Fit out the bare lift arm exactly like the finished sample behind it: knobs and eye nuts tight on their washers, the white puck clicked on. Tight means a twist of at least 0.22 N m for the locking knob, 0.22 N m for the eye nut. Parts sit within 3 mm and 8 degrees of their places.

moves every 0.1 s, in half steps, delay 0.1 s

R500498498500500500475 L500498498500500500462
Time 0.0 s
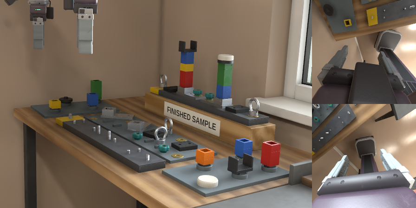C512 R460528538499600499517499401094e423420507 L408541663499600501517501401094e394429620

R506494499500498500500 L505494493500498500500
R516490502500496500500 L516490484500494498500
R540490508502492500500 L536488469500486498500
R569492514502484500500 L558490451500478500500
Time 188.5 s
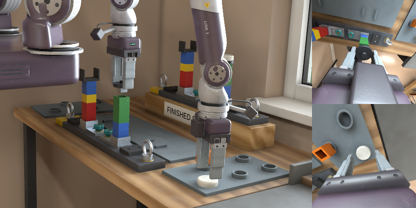C512 R532594530498600500532501405064e511470531 L480557589500600501554500416049e438444600

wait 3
R498498502 L496498503
R497498505 L495498505
hold
hold
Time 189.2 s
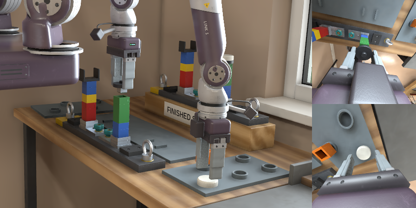C512 R532594530499600500532500405064e511470531 L479557590500600501554500416049e438444600

hold
R498504500 L498502500
R498512500 L496508501
R498522500 L496510501
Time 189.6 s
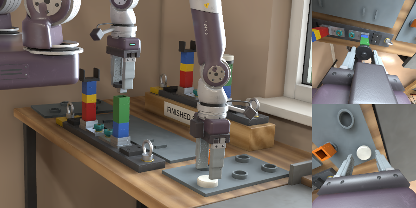C512 R532595530499600500532500405064e511470531 L479557590500600501554500416049e438445600

R498528500 L498508500
R496520501 L498506500
R498506500500500498460 L498508500
R498500500500500498460 L496508501
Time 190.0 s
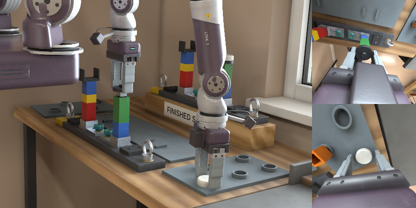C512 R532600530498600500532501405064e513475531 L479560590500600501554500416049e439446600

R498498500500500500460 L496508501
R498498500500500500490 L496510501
R498498500500500500490 L498510500
R498498500500500500490 L498506500
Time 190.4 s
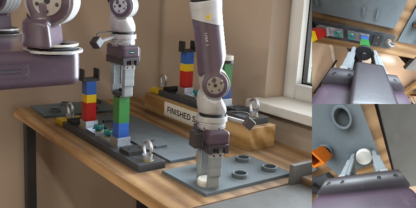C512 R532600530499600500532500405046e513475531 L479562590500600500554500416049e440448600

R498496500 L498504500500500498514
R498482500 L496500501500498498513
R498466500
R498456500
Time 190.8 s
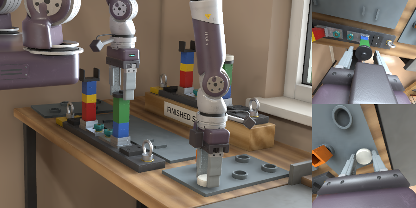C512 R532599530499600500532500405046e512474531 L479564590501600500555500416062e441448600

R496454501
R498470500
hold
hold
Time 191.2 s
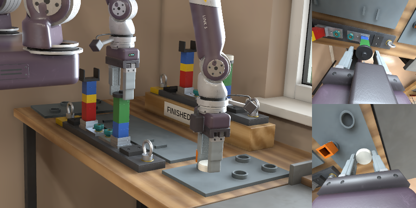C512 R532591530499600500532500405046e509467531 L479563590501600500555500416062e441448600

hold
R496480501 L498486500
R496460503 L497470505
R493430505 L494460525
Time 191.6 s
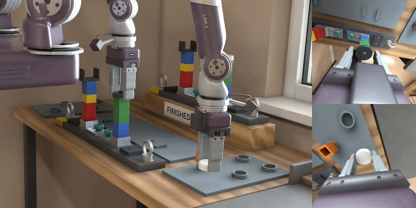C512 R532589530499600500532500405046e509466531 L479562590501600500555500416062e440448600

R489406510500498500500 L491462552
R481392521500496500500 L490472582
R470390533500492502500 L489486605
R453408551500488502500 L484494613e488496556
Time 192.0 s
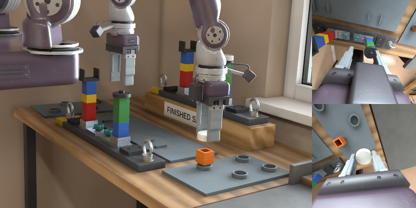C512 R530571532500600500533500406046e499450533 L478555601501600500555500416062e436442607

R437428568500484502500 L478498614e486498555
R426458577500480502500 L468500612e483496553
R419482584500478502500 L459498609e481496553
R416494589502478502500 L450500604e475494552
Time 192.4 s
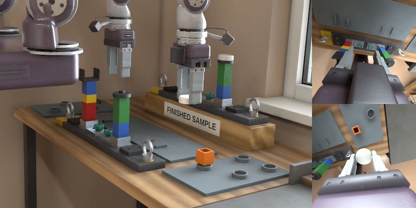C512 R518555546500600499544499410046e483437541 L474554625501600499555499416062e432441619

R416498591502478502500 L442500601e472494546
R416498589503478504500 L431498595e466496543
R416500589503478504500 L424498590
R418500587502478502500 L423500580
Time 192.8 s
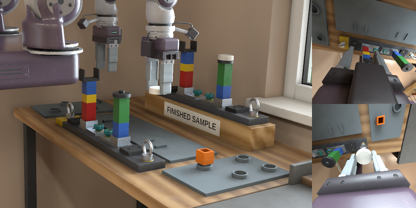C512 R500554566500600498559498419046e473434551 L462554648501600499555499416062e426440630

R421500582502478502500 L421500572
R432502572505482503500 L432502560
R444504559505486503500 L446504546
R461504540502490502500 L462506530
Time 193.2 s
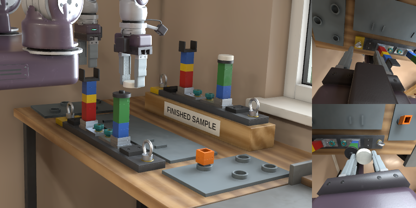C512 R484555583500600498570498429046e465434561 L446555664501600500555499416062e418439638

R477506524500494502500 L476506518
R489504510 L489502508
R496500501502498502500 L496500501
hold
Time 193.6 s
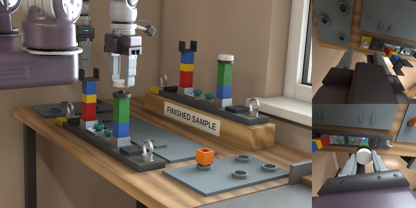C512 R478556590500600498574499433046e463435565 L440556669501600500555500416062e415439641

hold
hold
hold
L500498498
R500500498 L502498498
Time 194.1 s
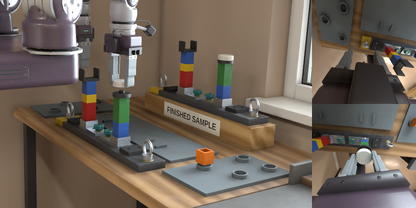C512 R478556590499600499574500433046e463435564 L440556669500600500555500416062e416439641

hold
hold
hold
R500504498
R499508496
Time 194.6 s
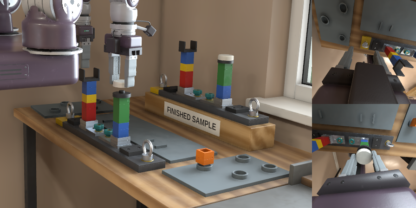C512 R478556590499600499574500433046e463435565 L440556669500600501555500416062e416439641

R497510496
R498510498
R500508498
R500508498
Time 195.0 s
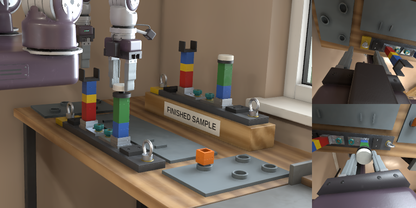C512 R478559589499600499574500433046e464437566 L440556669500600501555500416062e416439641

R498512498
R498514498
R500508498
R498508498500500500500
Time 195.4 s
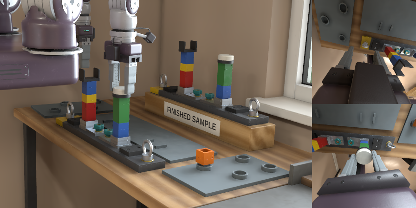C512 R478561589499600499574500433046e465438568 L440556669500600501555500416062e416439641

hold
hold
R498504498
R498498498 L500498498
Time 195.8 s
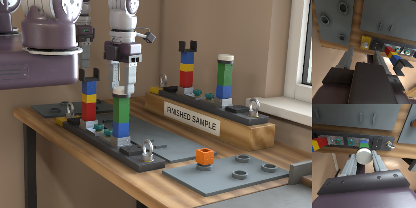C512 R478561589500600499574500433046e465438568 L440556669500600501555500416062e416439641

R498494498
R500490498
R500490498
hold
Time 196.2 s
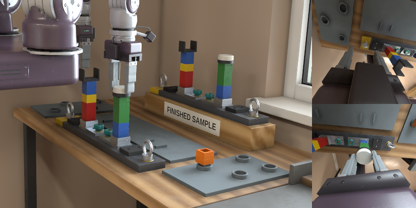C512 R478560589499600499574500433046e464438567 L440556669500600500555500416062e416439641

hold
R498502498
R498506498
R500504498
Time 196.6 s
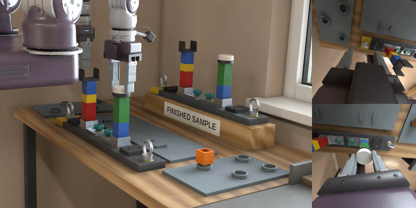C512 R478560589499600499574500433046e464438567 L440556669500600501555500416062e416439641

R500500498500500500515
R500500498500500500514
hold
hold
hold
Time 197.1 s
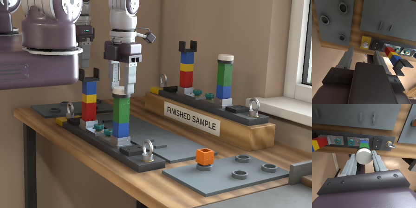C512 R478561589499600499574500433046e465438568 L440556669500600501555500416062e416439641

hold
R500496498
R500484498
R503472493
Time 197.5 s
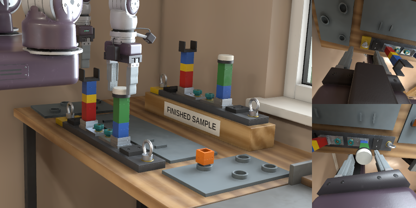C512 R478561589499600499574500433060e465438568 L440556669500600500555500416062e416439641

R521464477
R540462458
R560472443
R575486431
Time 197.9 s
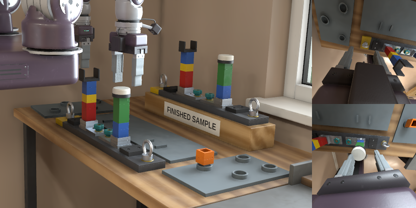C512 R483553585499600500574500433060e464434560 L440556669500600500555500416062e416439641

R577496428
R571500433
R560502443
R546504455
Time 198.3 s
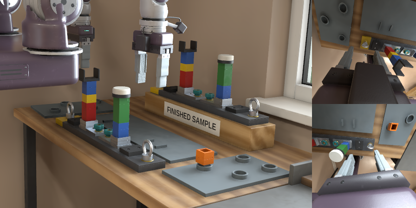C512 R499552571498600500574502433060e472433552 L440556669500600500555500416062e416439641

R532504467
R519506479
hold
R501500496
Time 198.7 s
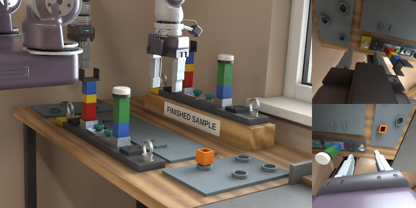C512 R507553563498600500574501433060e477435549 L440556669500600501555500416062e416439641

hold
hold
hold
hold
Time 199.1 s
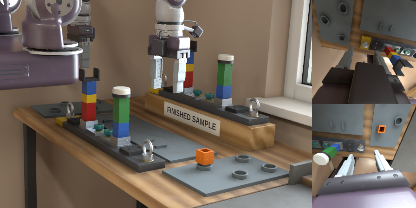C512 R507553563499600499574500433060e477435549 L440556669500600501555500416062e416439641

hold
hold
hold
hold
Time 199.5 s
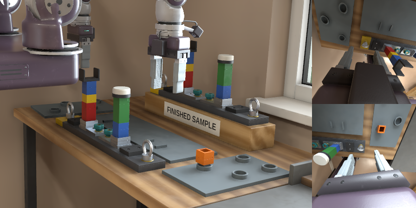C512 R508553563499600499574500433060e477435549 L440556669500600501555500416062e416439641

hold
